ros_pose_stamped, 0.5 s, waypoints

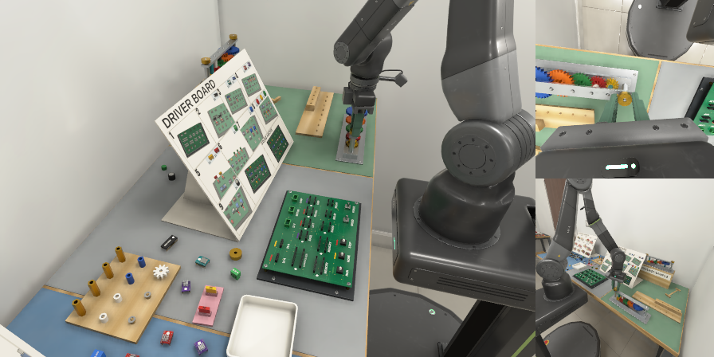R 286 -260 893, 0 0 -100, -20 98 0, 25. Camera 305 602 1372, 20 -76 -62, -97 -26 1
pose: {position: {x: 0.2859, y: -0.2597, z: 0.8926}, orientation: {x: 0.103, y: -0.995, z: 0.000, w: 0.000}}
gripper: {position: 0.0249}

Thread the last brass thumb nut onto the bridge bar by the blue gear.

pose: {position: {x: 0.2866, y: -0.2580, z: 0.8972}, orientation: {x: 0.101, y: -0.995, z: 0.001, w: -0.001}}
gripper: {position: 0.0349}
